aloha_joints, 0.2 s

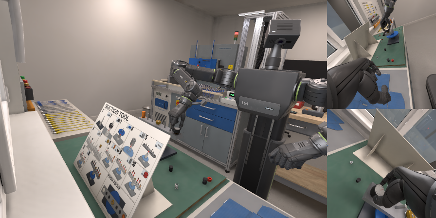R joints 105 55 -116 123 52 -65 83, 501 -197 979, -1 1 -100, 100 -6 -1, 15, tips 12 20 104, 13 59 105, 6 37 53, -8 35 48, -18 33 44. L joints 67 71 -72 113 107 -57 -17, 440 210 983, -21 -15 -97, -57 82 0, 17, tips 14 -19 90, 14 -60 92, 5 -37 62, -8 -34 55, -18 -33 50. Torso joints 740. Base. Camera 1056 289 1273, -66 -70 -27, -74 67 8
[1.170, 1.239, -1.261, 1.966, 1.860, -0.991, -0.297, 0.21, 0.014, -0.019, 0.090, 0.014, -0.060, 0.092, 0.005, -0.037, 0.062, -0.008, -0.034, 0.055, -0.018, -0.033, 0.050, 1.836, 0.967, -2.033, 2.149, 0.905, -1.126, 1.457, 0.19, 0.012, 0.020, 0.104, 0.013, 0.059, 0.105, 0.006, 0.037, 0.053, -0.008, 0.035, 0.048, -0.018, 0.033, 0.044, 0.740, 0.000, 0.000, 0.000]

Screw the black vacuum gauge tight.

[1.171, 1.240, -1.260, 1.966, 1.862, -0.993, -0.298, 0.21, 0.013, -0.019, 0.091, 0.014, -0.060, 0.092, 0.005, -0.037, 0.062, -0.008, -0.034, 0.055, -0.018, -0.033, 0.050, 1.907, 0.750, -2.115, 2.092, 1.019, -1.431, 2.043, 0.00, 0.013, 0.034, 0.100, 0.015, 0.044, 0.101, 0.006, 0.037, 0.053, -0.008, 0.035, 0.048, -0.017, 0.033, 0.044, 0.739, 0.000, 0.000, 0.000]
